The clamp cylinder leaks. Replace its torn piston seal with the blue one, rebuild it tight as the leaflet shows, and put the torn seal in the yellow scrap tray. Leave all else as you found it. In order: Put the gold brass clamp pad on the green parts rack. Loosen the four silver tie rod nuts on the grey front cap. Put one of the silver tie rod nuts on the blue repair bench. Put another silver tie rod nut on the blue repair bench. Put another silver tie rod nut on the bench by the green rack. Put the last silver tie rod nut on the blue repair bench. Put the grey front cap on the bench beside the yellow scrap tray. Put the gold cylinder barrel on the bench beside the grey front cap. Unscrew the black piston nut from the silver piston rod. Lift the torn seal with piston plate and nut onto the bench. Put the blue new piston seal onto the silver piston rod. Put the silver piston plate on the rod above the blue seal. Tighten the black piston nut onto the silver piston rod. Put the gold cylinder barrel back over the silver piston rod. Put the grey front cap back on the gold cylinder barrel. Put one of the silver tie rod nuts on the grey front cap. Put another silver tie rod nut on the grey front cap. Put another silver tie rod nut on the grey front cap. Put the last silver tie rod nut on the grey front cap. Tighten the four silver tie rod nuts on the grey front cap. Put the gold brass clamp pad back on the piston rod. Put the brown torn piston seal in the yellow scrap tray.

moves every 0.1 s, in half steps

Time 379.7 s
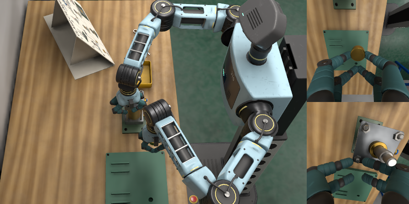C557 R491827450500600500596500529015t519485609i519515609m481515609r481485609e521772520 L515812405500600500600500506022t519519630i519481630m481495629r481505629e560772345

Li498541473
Rt500505500i500495500m500495500r500505500 Li498541473
Rt500505500i500495500m500495500r500505500 Li498541473
Rt500499500i500495500m500495500r500505500 Li498541473
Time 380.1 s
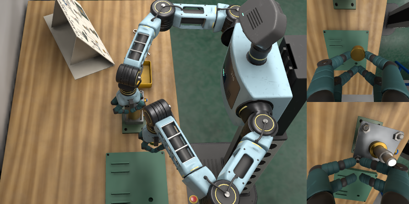C557 R491827450500600500596500529004t519490609i519510609m481509609r481491609e521772520 L515812405500600500600500506022t519519630i519481630m481495629r481505629e560772345

Rt500499500i500501500m500495500r500505500 Li498541473
Rt500504497i500495496m500496497r500503497 Li498541473
Rt500509494i500489492m500491492r500509492 Li498541473
Rt500507495i500491493m500493493r500507493 Li498541473
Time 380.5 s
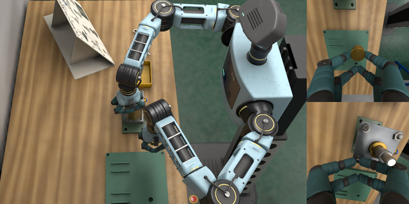C557 R491827450500600500596500529004t519490609i519510609m481506608r481494608e521772520 L515812405500600500600500506022t519519630i519481630m481495629r481505629e560772345

Rt500507495i500490493m500493494r500507494 Li498541473
Rt500508495i500489492 Li498541473
Rm500492494r500508494 Li498541473
Li498541473
Rt500509494i500488490m500491493r500509493 Li498541473
Li498541473
Rt500510493i500486489m500490492r500509492 Li498541473
R502500502500514502500 Li498541473
